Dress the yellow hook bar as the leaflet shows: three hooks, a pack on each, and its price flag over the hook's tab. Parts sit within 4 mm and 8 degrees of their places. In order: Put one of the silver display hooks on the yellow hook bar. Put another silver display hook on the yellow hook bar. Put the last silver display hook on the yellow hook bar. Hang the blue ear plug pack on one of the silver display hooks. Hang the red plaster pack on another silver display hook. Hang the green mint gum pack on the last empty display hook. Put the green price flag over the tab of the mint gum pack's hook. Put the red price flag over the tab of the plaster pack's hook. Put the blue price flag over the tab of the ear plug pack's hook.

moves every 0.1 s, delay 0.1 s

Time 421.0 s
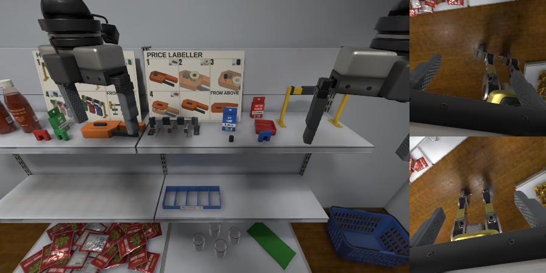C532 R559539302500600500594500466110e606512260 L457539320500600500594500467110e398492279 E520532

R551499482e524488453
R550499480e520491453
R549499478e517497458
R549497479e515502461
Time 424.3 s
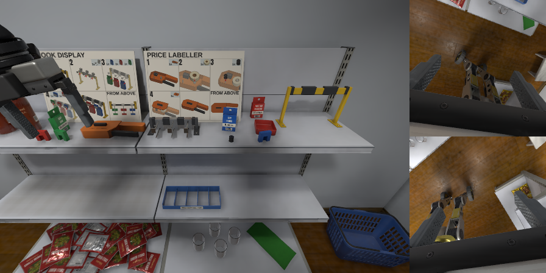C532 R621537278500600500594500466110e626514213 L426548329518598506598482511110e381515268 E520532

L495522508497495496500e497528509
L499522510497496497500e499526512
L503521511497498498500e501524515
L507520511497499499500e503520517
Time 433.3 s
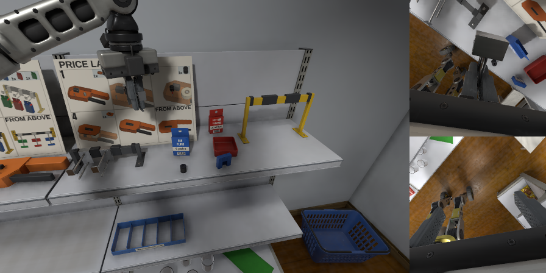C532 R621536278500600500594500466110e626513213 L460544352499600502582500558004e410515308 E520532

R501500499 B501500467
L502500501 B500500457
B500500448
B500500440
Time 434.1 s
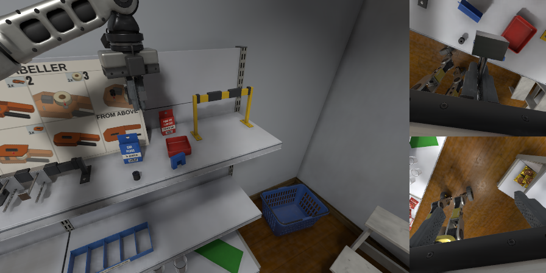C532 R621536277500600500594500466110e626513212 L461544352498600501582500558004e410515308 E520532

B500500420
B500500421
B500500424
B500500428
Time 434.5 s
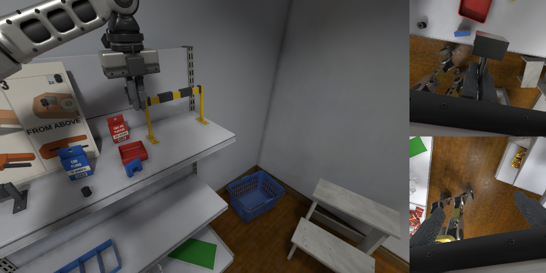C532 R622536277500600500594500466110e626513212 L461544352498600501582501558004e410515308 E520532

B500500433
B500500440
B500500449
R499500500 B500500458
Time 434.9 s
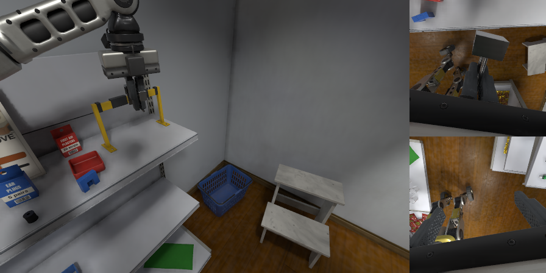C532 R622537277500600500594500466110e626513212 L461544352498600501582501558004e410515308 E520532

R499500501 B500500468
L499500500 B500500479
B500500491
R499500501 L498500500 B504500498
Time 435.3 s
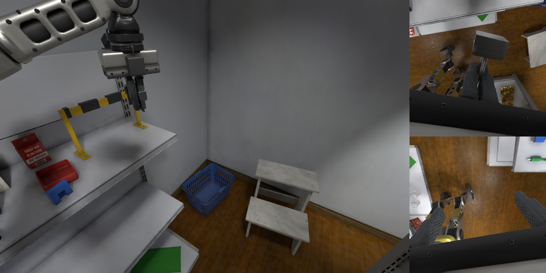C532 R621537277500600500594500466110e626513213 L461544352498600502582501558004e410515308 E520532

B513500500
L500500501 B525500500
B537500500
B546500499
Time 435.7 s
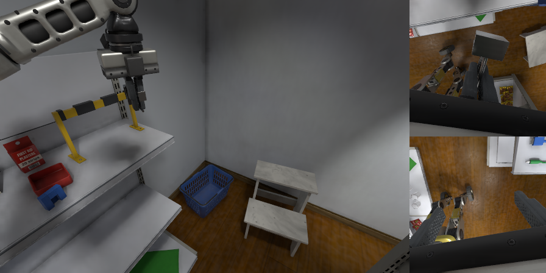C532 R621536278500600500594500466110e626513213 L460544352499600502582500558004e410516309 E520532

B554500498
B560500499
B564500499
B567500499
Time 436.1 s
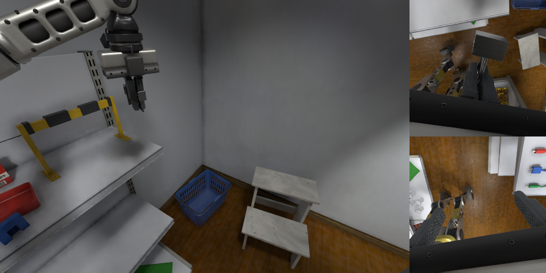C532 R621536278500600500594500466110e626513213 L460544352499600502582500558004e410516309 E520532

B567500498
B566500499
B562500499
B557500499
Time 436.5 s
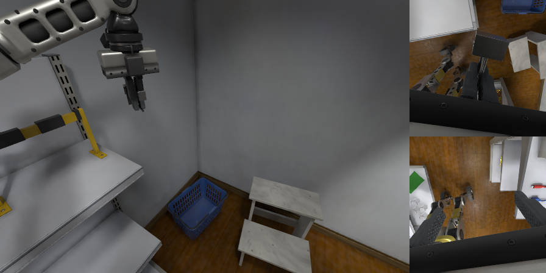C532 R621537278500600500594500466110e626513213 L460544352498600501582500558004e410515308 E520532

B549500499
B540500499
B530500499
B520500500
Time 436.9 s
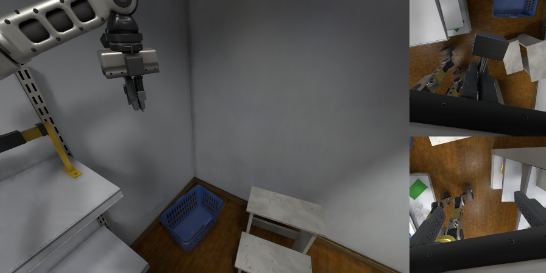C533 R621537278500600500594500466110e626513212 L460544352498600501582501558004e410515308 E520532

B509500501
B501500508
B499500522
R499499500 L498499499 B500500539
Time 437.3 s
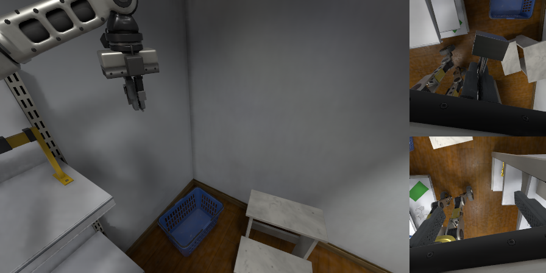C532 R621537278500600500594500466110e626513213 L460544352498600501582501558004e410515308 E520532

B501500553
R499500502 B500500563
L499500499 B500500568
B500499568
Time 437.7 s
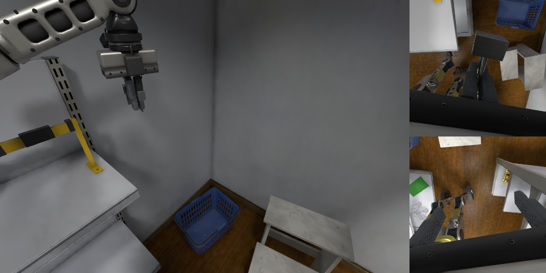C532 R621537278500600500594500466110e626513213 L460544352498600501582500558004e410516308 E520532

B501499564
B500500555
B500500542
B500500525
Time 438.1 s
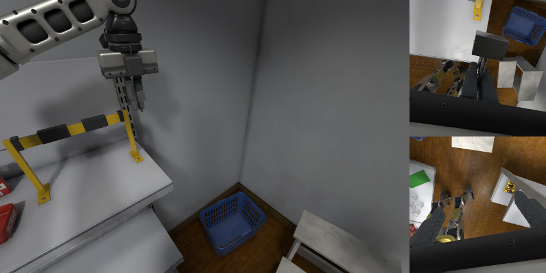C532 R621537278500600500594500466110e626513213 L460544352499600502582500558004e409516308 E520532

R501500499 L501499500
R502501499 L503499500
hold
hold
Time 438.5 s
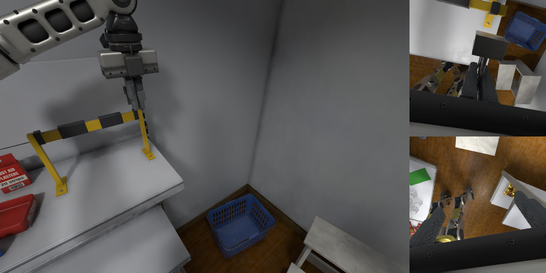C532 R621537278500600500594500466110e626513213 L460544352499600502582500558004e410516308 E520532

hold
hold
hold
L492502498500499500500e494500496
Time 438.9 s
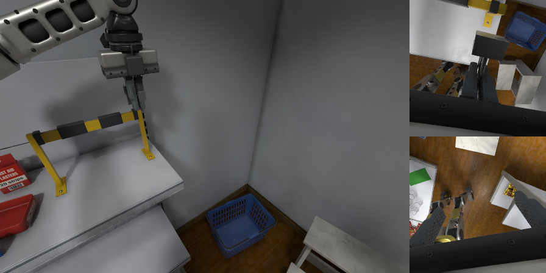C532 R621537278500600500594500466110e626513213 L460544352498600502582500558004e410516308 E520532

L485505498500498500500e488499491
L485510502e489501492
L489513506
L495510505
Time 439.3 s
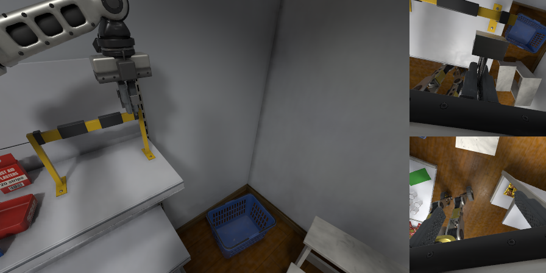C532 R621536278500600500594500466110e626513213 L455547352499600501581500559004e406516306 E520532

hold
L500500500
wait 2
L499502501
L499504502
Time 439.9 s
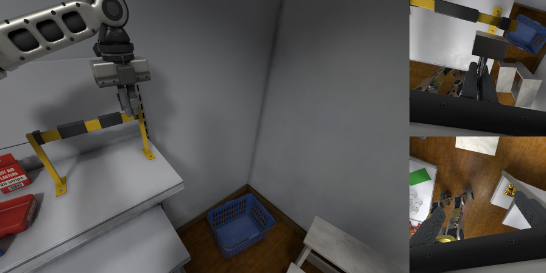C532 R621536278500600500594500466110e626513213 L454548353498600501581500559004e406517305 E520532

L498505502
L498505503
L498505503
L499505502
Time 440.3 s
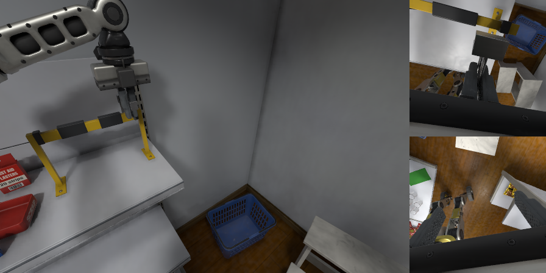C532 R621536278500600500594500466110e626513213 L454551354499600501581500559004e405518305 E520532

L499505502
L499505502
L499504502
L499504501
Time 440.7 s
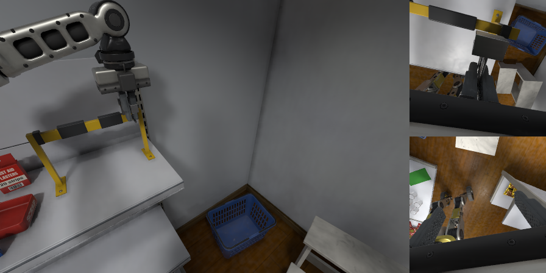C532 R621536278500600500594500466110e626513213 L453553355498600501581500559004e405518306 E520532

L499504502
L499504502
L498504502
L498505502
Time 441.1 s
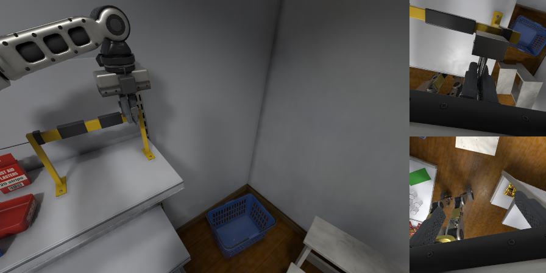C532 R621536278500600500594500466110e626513213 L453555356499600501581500559004e405519306 E520532

L498505503
L498505504
L498504503
L498504503
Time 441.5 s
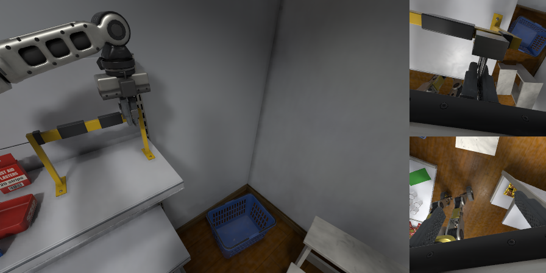C532 R621536278500600500594500466110e626513213 L452557357499600501581500559004e405520306 E520532

L499504502
L499505501
L498506501
L498506500
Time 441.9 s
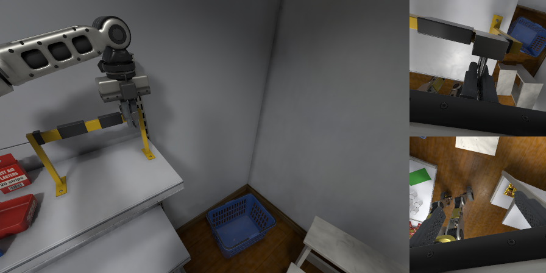C532 R621536278500600500594500466110e626513213 L451559358499600501581500559004e404521306 E520532

L498506501
L499506501
L499506501
L499507501
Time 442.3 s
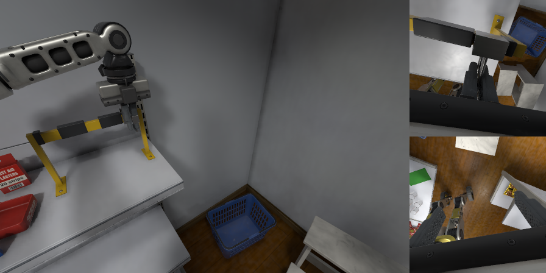C532 R621536278500600500594500466110e626513213 L451561358499600501581500559004e404522306 E520532

L499506501
L500506501
L500506501
L500506500
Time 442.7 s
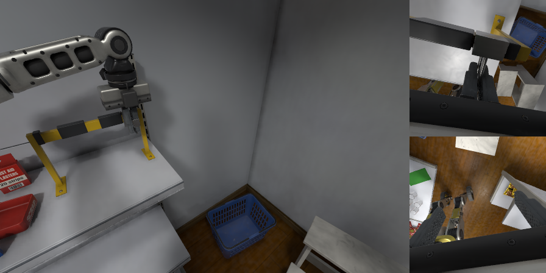C532 R621536278500600500594500466110e626513213 L451563358499600501581500559004e403523306 E520532

hold
hold
hold
L500501500500499500518
hold
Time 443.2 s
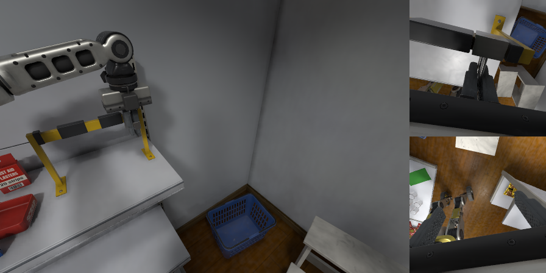C532 R621536278500600500594500466110e626513213 L451565358498600502581500559004e403523305 E520532

hold
hold
L500494500
L500484500
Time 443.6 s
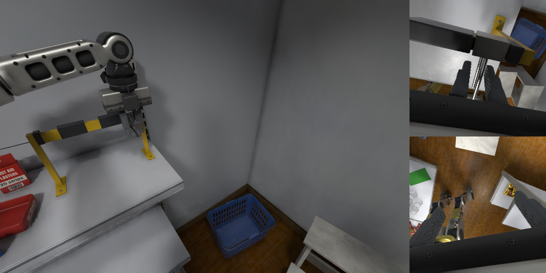C532 R621536278500600500594500466110e626513213 L451565358498600502580500560022e403523305 E520532

L500474501e505487501
L499466501500501500500
L493463502500502500500
L484467502500505500500
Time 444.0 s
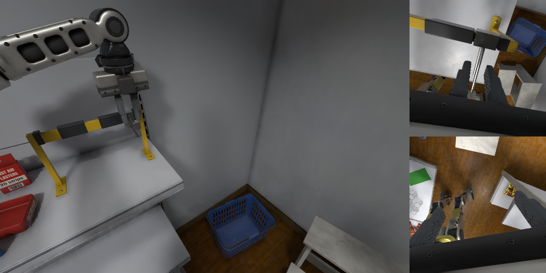C532 R621536278500600500594500466110e626513213 L451553358499600502581500559022e405519306 E520532

L474475502500508500528
L464483503500510500500
L464490503500510500500
L473495503500508500500
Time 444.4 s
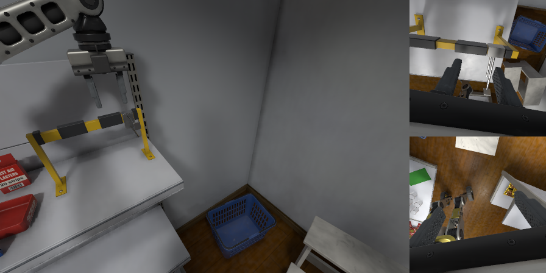C532 R621537278500600500594500466110e626513213 L438543359499600502587500549050e403517303 E520532

L484497502
L494499501500502501500
L499500500
hold
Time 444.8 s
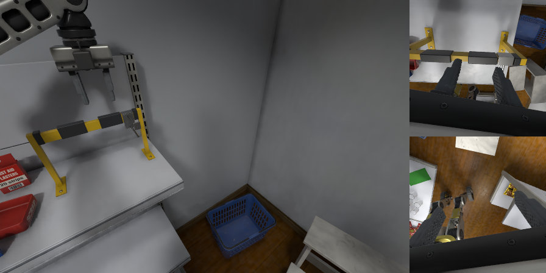C532 R621536278500600500594500466110e626513213 L433542360499600502590500543050e401518302 E520532

hold
B500500502
L500500500 B500500510
B500500522
R499500501 L499500500 B500500535
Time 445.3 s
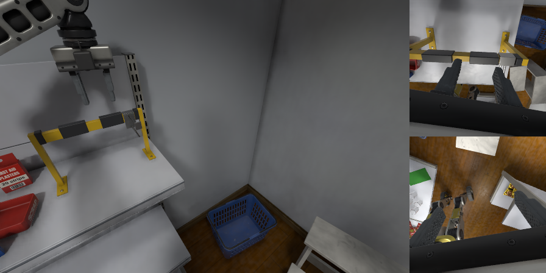C532 R621537278500600500594500466110e626513213 L433542360498600502590501543050e401518302 E520532

L498500500 B500500546
B500500555
L499500499500499500500 B500500562
B500500569
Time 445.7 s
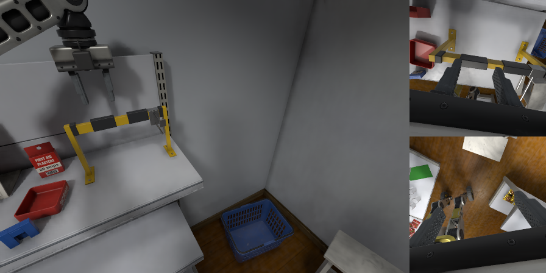C532 R621537278500600500594500466110e626513213 L432542360499600502590500544050e401518302 E520532

R499500501 B500500575
L499500500 B500500578
B500500579
B500500578
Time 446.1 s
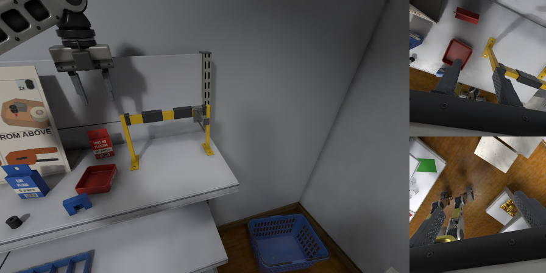C532 R621537278500600500594500466110e626513213 L432542359499600502590500544050e400518301 E520532

B500500575
B500500571
B500500565
B500500557
